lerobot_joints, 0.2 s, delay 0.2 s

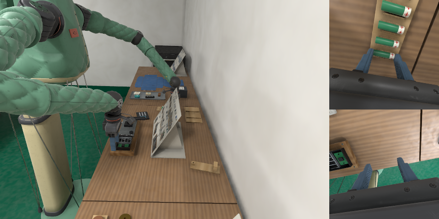R joints 56 79 -99 138 -128 68 -113, 398 -361 182, 0 0 -100, 0 -100 0, 60. L joints 64 54 -103 92 -109 57 37, 701 394 30, 0 0 -100, 13 99 0, 49. Torso joints 932. Base. Camera 603 -1183 745, 1 91 -42, 100 0 3
{"right_j1.pos": 56.4, "right_j2.pos": 79.0, "right_j3.pos": -99.0, "right_j4.pos": 137.6, "right_j5.pos": -127.5, "right_j6.pos": 68.0, "right_j7.pos": -113.5, "right_grip.pos": 54, "left_j1.pos": 63.9, "left_j2.pos": 54.4, "left_j3.pos": -102.9, "left_j4.pos": 91.7, "left_j5.pos": -108.9, "left_j6.pos": 57.0, "left_j7.pos": 37.5, "left_grip.pos": 44, "t1.pos": 932.3, "forward.pos": 0.0, "left.pos": 0.0, "turn_left.pos": 0.0}

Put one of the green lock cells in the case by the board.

{"right_j1.pos": 56.4, "right_j2.pos": 79.0, "right_j3.pos": -99.0, "right_j4.pos": 137.6, "right_j5.pos": -127.6, "right_j6.pos": 68.0, "right_j7.pos": -113.4, "right_grip.pos": 54, "left_j1.pos": 64.7, "left_j2.pos": 55.3, "left_j3.pos": -102.6, "left_j4.pos": 93.3, "left_j5.pos": -109.0, "left_j6.pos": 58.1, "left_j7.pos": 38.0, "left_grip.pos": 35, "t1.pos": 932.4, "forward.pos": 0.0, "left.pos": 0.0, "turn_left.pos": 0.0}
